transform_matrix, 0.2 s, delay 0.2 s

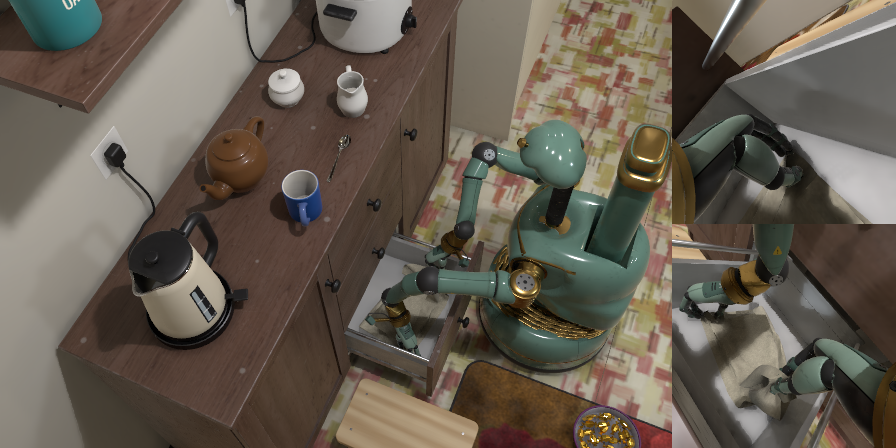R 316 105 252, -24 8 -97, 94 25 -21, 0, tips 12 34 106, 17 41 105, 2 39 106. L 336 325 118, 5 7 -100, 88 -47 1, 25, tips 13 -21 104, 18 -58 105, 3 -59 105. Camera 16 1059 2068, 30 -46 -84, -90 -42 -10
right matrix: -0.227 0.945 -0.237 0.316 0.964 0.252 0.081 0.105 0.136 -0.210 -0.968 0.252; gripper: 0.000; thumb: 0.012 0.034 0.106; index: 0.017 0.041 0.105; middle: 0.002 0.039 0.106
left matrix: 0.466 0.883 0.047 0.336 0.880 -0.469 0.075 0.325 0.088 0.007 -0.996 0.118; gripper: 0.025; thumb: 0.013 -0.021 0.104; index: 0.018 -0.058 0.105; middle: 0.003 -0.059 0.105

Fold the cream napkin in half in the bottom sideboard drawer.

right thumb: 0.014 0.049 0.101; index: 0.016 0.032 0.101; middle: 0.004 0.034 0.104
left matrix: 0.466 0.883 0.046 0.335 0.880 -0.468 0.074 0.320 0.087 0.006 -0.996 0.118; gripper: 0.013; thumb: 0.013 -0.027 0.104; index: 0.018 -0.051 0.105; middle: 0.003 -0.052 0.105
